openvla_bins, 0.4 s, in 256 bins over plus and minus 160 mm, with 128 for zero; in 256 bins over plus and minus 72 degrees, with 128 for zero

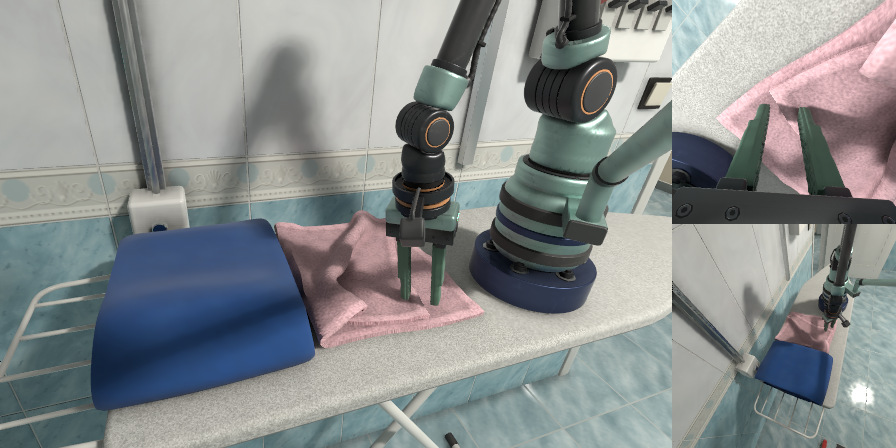R 116 94 541, 10 84 53, -92 -13 38, 29. Camera 1244, 5 -88 -47

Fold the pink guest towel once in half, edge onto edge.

128 135 131 127 127 130 93
